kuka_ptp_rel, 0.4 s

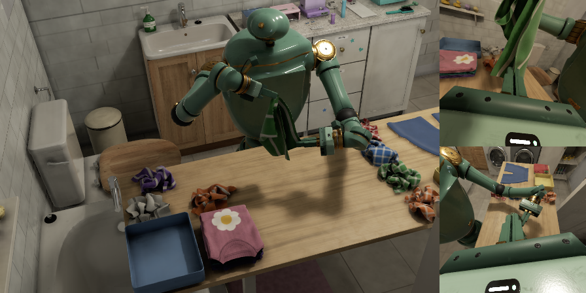R joints 100 39 -41 88 162 -113 -9, 493 -129 421, -9 83 -55, 95 24 21, 2. L joints 64 3 -23 70 142 -113 -27, 533 -41 218, -37 -92 -13, -93 38 -1, 2. Torso joints 236. Base. Camera 1736 -585 1243, -77 16 -62, 26 96 -7

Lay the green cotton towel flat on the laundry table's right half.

R: PTP_REL {A1 -2.77, A2 1.09, A3 1.26, A4 2.43, A5 -3.10, A6 3.32, A7 -0.30}
R: GRIP(0.0)
L: PTP_REL {A1 0.75, A2 6.86, A3 1.02, A4 13.12, A5 -5.02, A6 1.42, A7 9.15}
L: GRIP(0.0)
